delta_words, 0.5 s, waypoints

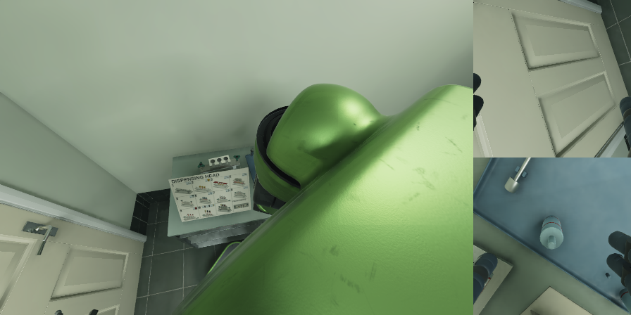R 154 863 594, 0 100 0, 82 -1 -57, 106, tips 0 -62 146, 12 61 147, -12 60 147. L -571 808 -162, -65 71 28, 65 71 -27, 126, tips 0 75 145, 12 -74 147, -12 -74 147. Base. Head -52 55. Camera 992, 0 82 57, 100 0 0

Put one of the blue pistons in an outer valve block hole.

R left 2 down 29 away 3 close 42t500522500i500478500m500478500 L right 0 B500500500 E500500
